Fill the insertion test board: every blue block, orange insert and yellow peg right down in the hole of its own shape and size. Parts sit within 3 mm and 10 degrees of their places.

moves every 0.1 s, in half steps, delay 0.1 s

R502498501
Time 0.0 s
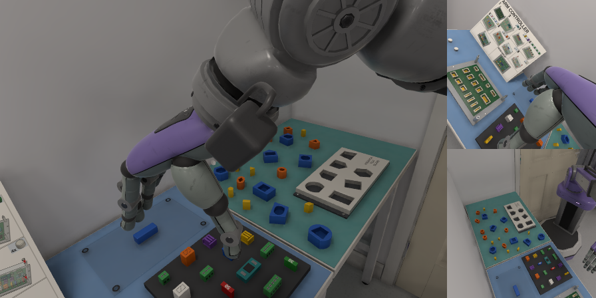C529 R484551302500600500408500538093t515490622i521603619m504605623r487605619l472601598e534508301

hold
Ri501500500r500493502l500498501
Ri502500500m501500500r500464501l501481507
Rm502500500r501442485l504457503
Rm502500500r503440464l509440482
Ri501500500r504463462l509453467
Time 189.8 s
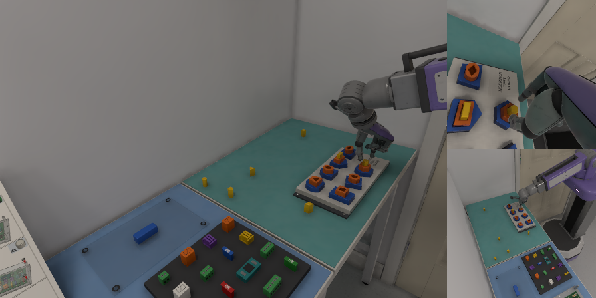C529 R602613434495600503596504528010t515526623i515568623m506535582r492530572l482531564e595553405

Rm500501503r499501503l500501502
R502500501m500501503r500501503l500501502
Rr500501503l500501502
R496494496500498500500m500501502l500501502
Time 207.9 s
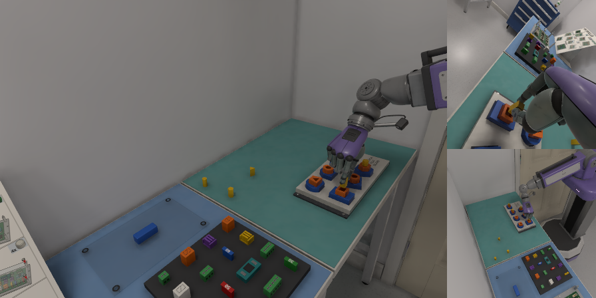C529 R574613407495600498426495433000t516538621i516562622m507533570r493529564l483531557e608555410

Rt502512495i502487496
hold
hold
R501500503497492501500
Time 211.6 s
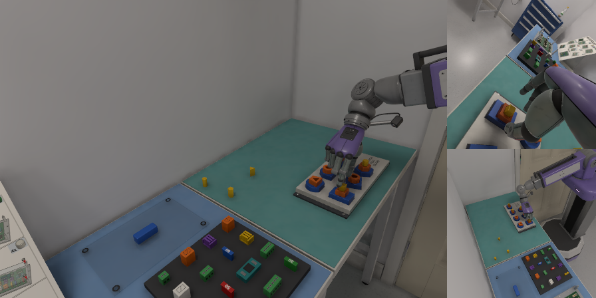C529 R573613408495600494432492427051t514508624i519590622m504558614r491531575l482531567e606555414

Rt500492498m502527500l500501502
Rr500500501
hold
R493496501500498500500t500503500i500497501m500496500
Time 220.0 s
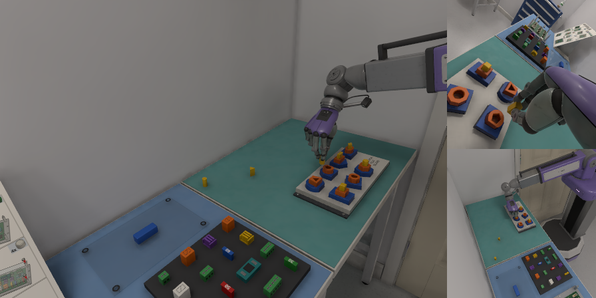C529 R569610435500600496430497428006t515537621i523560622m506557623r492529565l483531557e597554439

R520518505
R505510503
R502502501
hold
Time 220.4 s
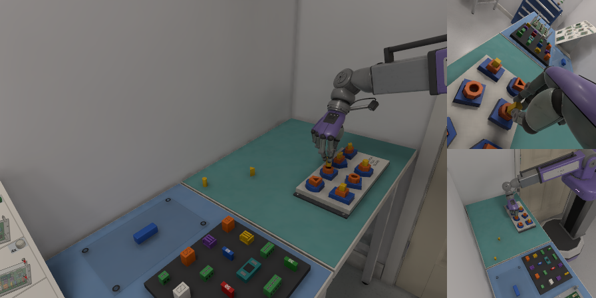C529 R573613436501600496429498429006t515537621i523560622m506557623r492529565l483531557e602556439

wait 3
R501500498
hold
hold
R500498500
hold
Rt500512495
R501500498
R502500496501498503500
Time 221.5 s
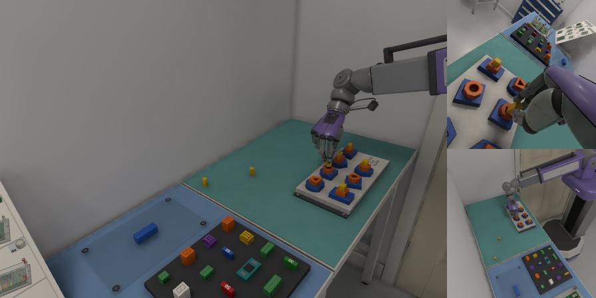C529 R573614436501600496429498429006t515537621i523560622m506557623r492529565l483531557e602556439

R502504496
R503506499501498503500
R503510499
R501512498
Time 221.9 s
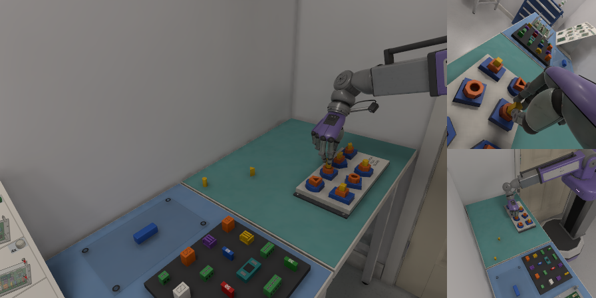C529 R573615436499600496430497428006t515537621i523560622m506557623r492529565l483531557e602558439

R499514497
R498514499
R500510500
hold
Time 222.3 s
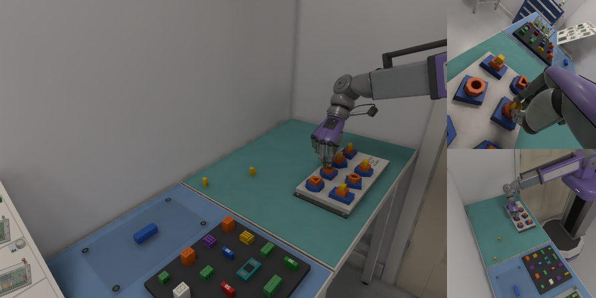C529 R572618435499600496430497428006t515537621i523560622m506557623r492529565l483531557e602560439

hold
hold
R502500501t500506498i500497500m500497499r500500499
Rt500499500i500499500m500499500r500499500l499500500
Ri500501500m500501500r499500500l500500499
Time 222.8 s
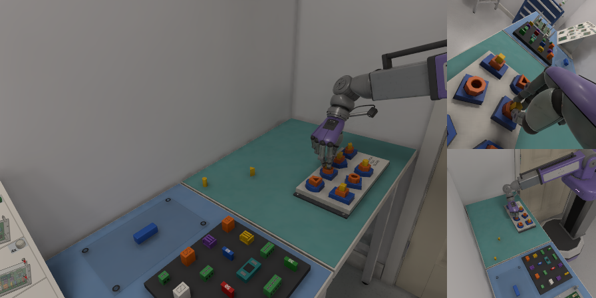C529 R572618435499600497430497428007t515536621i523560622m506557623r492529565l483531557e602560439

R500498500r500501500l501500500
R502496501t500500499i500502501m500501500r500501500l501500500
R502492501t500499500m500502500
R502480501t500495500i499505500m500506500l500500501
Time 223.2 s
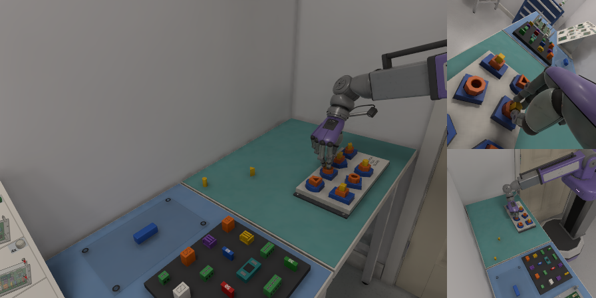C529 R572618436499600497430497428010t515535622i524561623m506558623r492529565l483531556e602560439

R495468502t500492500i500509500m500510499r500500505l500500506
R468468506502498501500t500494500i500507500m500508500r500499506l499500510
R436480513504494502500i501502499r499502509l500500506
R411492518504492504500i500499499r499502506l500500506
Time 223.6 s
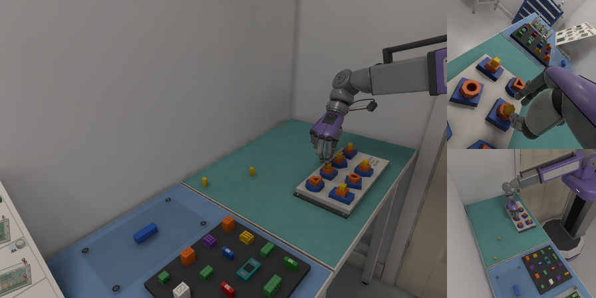C529 R570613436499600497431497428025t515528621i523569624m506567622r492529570l483531561e600556439

R401496520506490505500i500499500r499502505l500500504
R398496521506490505500r500501503l500502506
R396496520508490506500l500502504
R395496522507490508500l500501502
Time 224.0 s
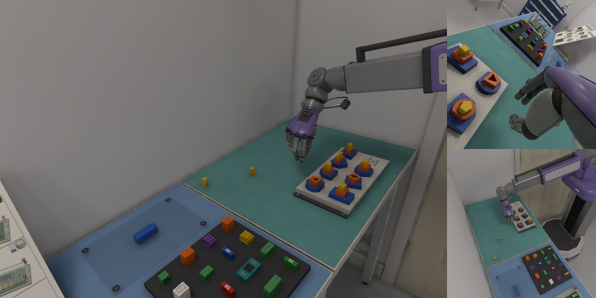C529 R548612441497600501436499423026t515527621i523568623m506568623r491531578l482532569e578555445

R393496522507488508500l500500501
R393500522507488508500l500500501
R397508522507490508500
R415524518505492507500
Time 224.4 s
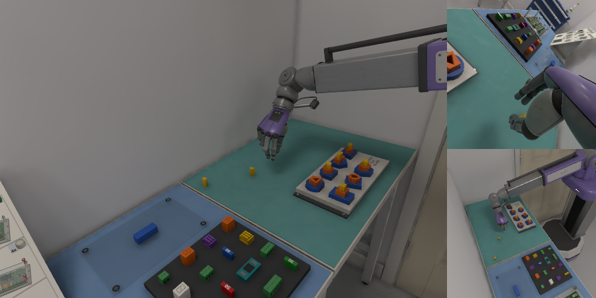C529 R527612445492600505443500418026t515527621i523568623m506568623r491531578l482532570e558556449

R437536513504494506500
R465540507502496505500
R486532502503498504500
R498516499
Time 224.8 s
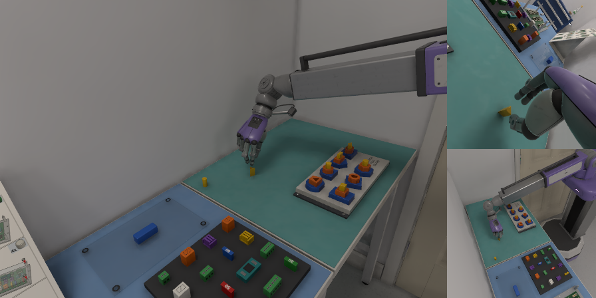C529 R515618448489599507446500416026t515527621i523568623m506568623r491531578l482532570e550561452

hold
hold
hold
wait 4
R502512501t500502501i500496500m500497500
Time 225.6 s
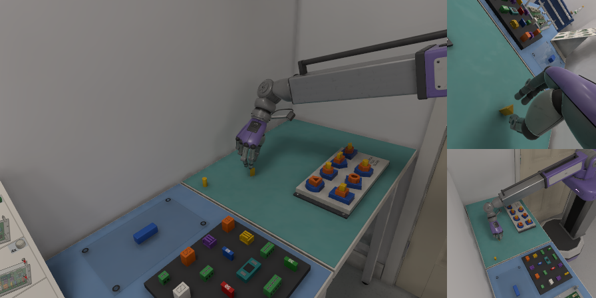C529 R515620448489599508446500416026t515527621i523568623m506568623r491531578l482532570e550563451

R502526501499502502500t500501500i500498500m500499500
R503530499t501507498i500495499m500496499r500500498l501500499
R502524496t500502500i500498500m500498500r499500500l500501501
R502512496t500502500i500498500m500499500r500500499
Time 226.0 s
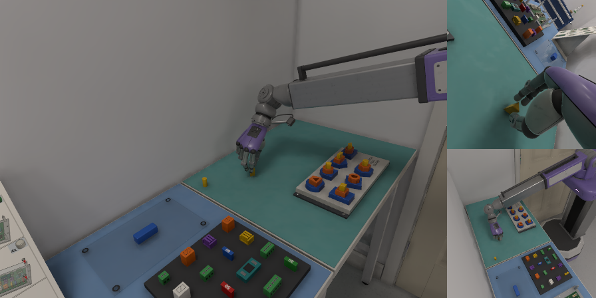C529 R515625448488599507445500416018t516531621i523564623m506565622r491531577l482532569e550567452

Rt500506498i500496499m500497499r500499497l501500499
R503498499t500499500i501500500m500501500r501500500l500500501
Rt500498501i500502500m500500501r500500501
Rm500501501r500500501
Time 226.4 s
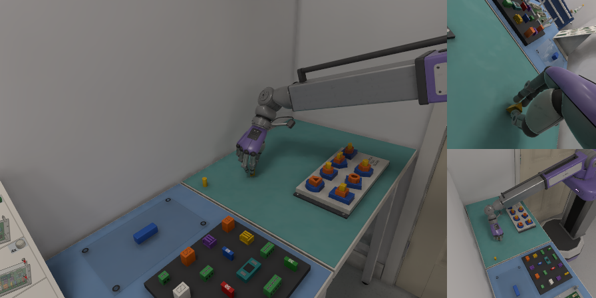C529 R515627447488599507445500416015t515533621i524562623m506564622r492531577l482532570e550569451

Rt500501501i500498500m500497500
Rt500505501i500496500m500494500
Rt500505500
Rt500505500i500496499m500495500l501500500
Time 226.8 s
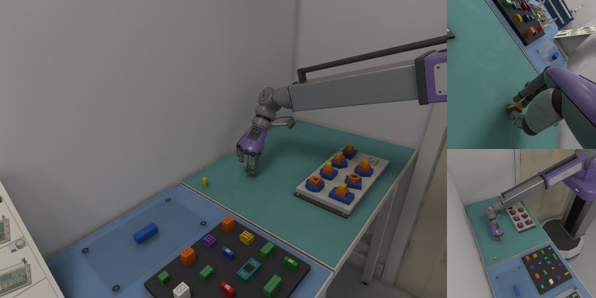C529 R515627447488599507445500416010t515535622i524560622m506559623r492531578l481532571e550569451

Rt500505500i500496499m500495500
Rt500505500m500495500
Rt499500500i500501501m500494500
Rt500504498i500504501m500498499
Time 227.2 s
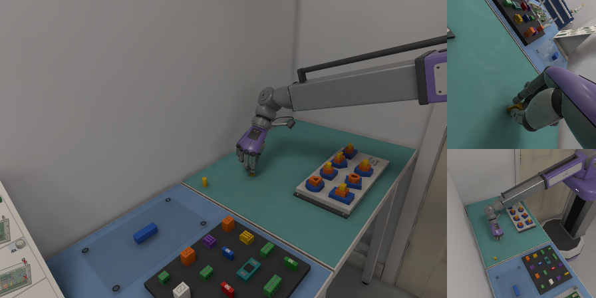C529 R515627447488599507445500416004t515538623i524558622m506556624r492531578l482532570e550569451

Rt501510496i499501500m500496497r500499497l501500498
Rt501512495i499498499m499496496r500499496l502499496
Rt500508497i499497499m499496498r500499496
Ri499495499r500499496l502499496
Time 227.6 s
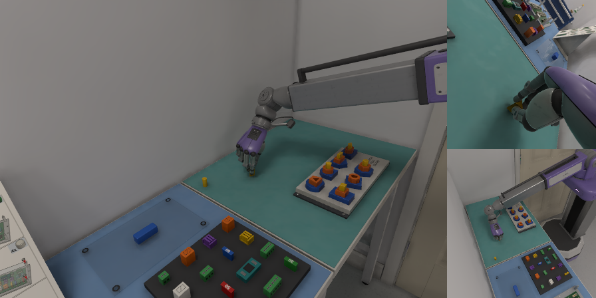C529 R515627447488599507445500416001t516541621i524561622m506553622r492530576l483531567e550569451

Rm500497499r500499496l501499496
Rr500499496l501499496
Ri499495499r500499496l501499496
Rt499507498r500499496
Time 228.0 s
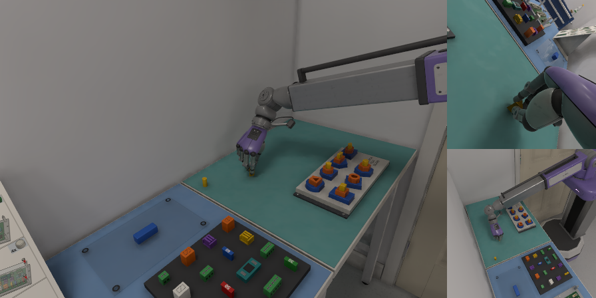C529 R515627447488599507445500416001t516541621i523561623m506553622r492529571l484530562e550569451

R503488499r500499496l500500498
R501478498t499508497i499495499m500497499r500499496
R503466499
R503462499i499494499m500496499r500500496l501501499
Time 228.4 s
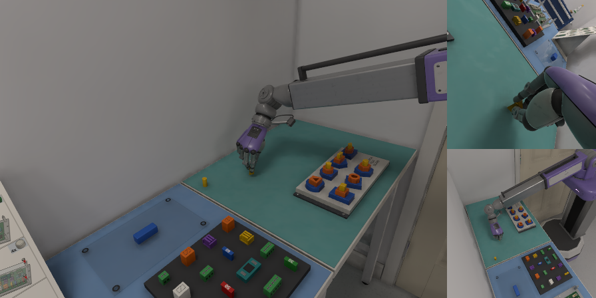C529 R515624447488599507445500416001t516541621i523560622m506553622r492528568l483530559e550567451

R504472500
hold
Rr500500497l500501499
hold
hold
